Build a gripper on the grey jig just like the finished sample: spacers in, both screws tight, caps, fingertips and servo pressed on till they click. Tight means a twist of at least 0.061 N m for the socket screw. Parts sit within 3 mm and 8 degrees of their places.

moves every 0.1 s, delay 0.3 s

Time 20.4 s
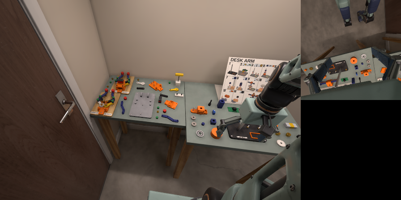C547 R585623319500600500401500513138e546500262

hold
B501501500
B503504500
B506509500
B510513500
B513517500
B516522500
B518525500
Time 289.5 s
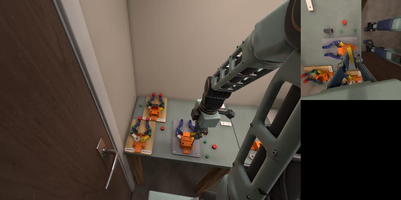C547 R554644334500600500508500400014e545504282

R501502500
R501502500
R500502500
R500503500
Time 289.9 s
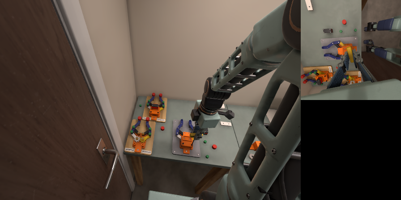C547 R554645334500600500508500400014e546504283

R500502500
hold
R500503500
hold
hold
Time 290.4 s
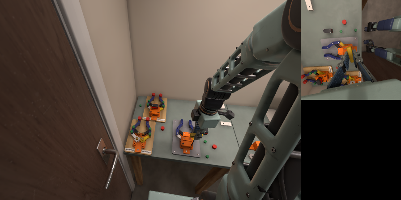C546 R554645335500600500508500400014e546504283

R500504500500504500500
R500504500500516500500
R500503500500525500500
R500503500500529500500
R500503500500530500500
R500504500500530500500
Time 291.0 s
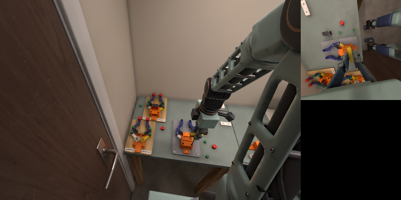C546 R554645335500600500497500400014e545505283

R500504500500529500500
R500503500500529500500
R500503500500529500500
R500504500500530500500
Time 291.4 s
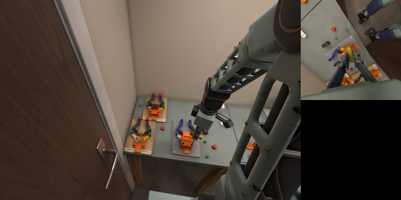C546 R554645335500600500450500413014e544504284

R499504500500530500500
R499503500500529500500
R500503500500530500500
R500504500500530500500
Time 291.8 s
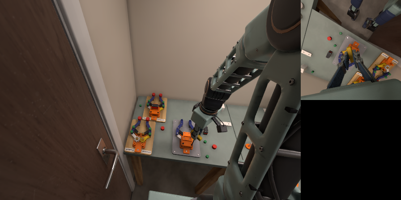C546 R554645335500600500418500443014e542505284

R500504500500530500500
R500504499500530500500
R500503499500529500500
R499503499500529500500
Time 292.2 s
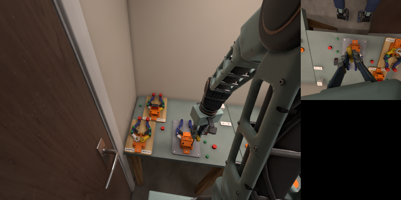C546 R554645335500600500401500483014e540505284

R499504499500530500500
R499504500500530500500
R499504500500530500500
R501504499500530501500
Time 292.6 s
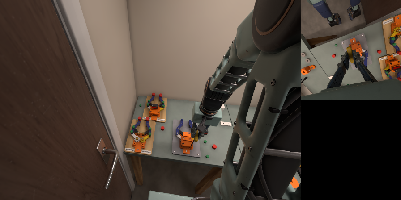C547 R554645334500600501402500522014e538505284

R501503499500530501500
R500503499500530500500
R499504500499530499500
R500504500499530500500
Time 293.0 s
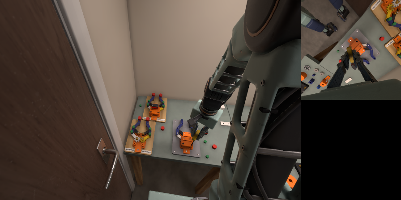C546 R554645334500600501421500561014e536505285

R500503499500529500500
R500503499500529500500
R500504499500530500500
R500504500499529500500
